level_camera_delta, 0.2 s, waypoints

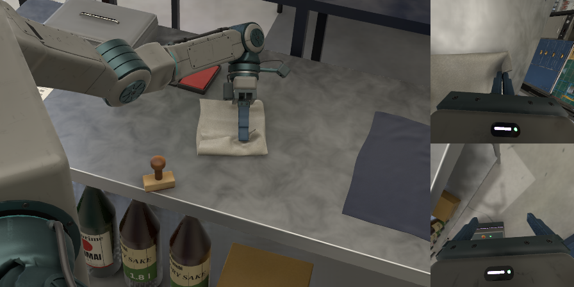R 463 940 515, 0 100 0, 42 0 -91, 110. L 88 949 1035, 0 69 -72, 0 -72 -69, 3. Camera 975, 2 69 73, 100 -3 0

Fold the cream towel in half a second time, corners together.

R500500500500500500500 L499486536519498501497
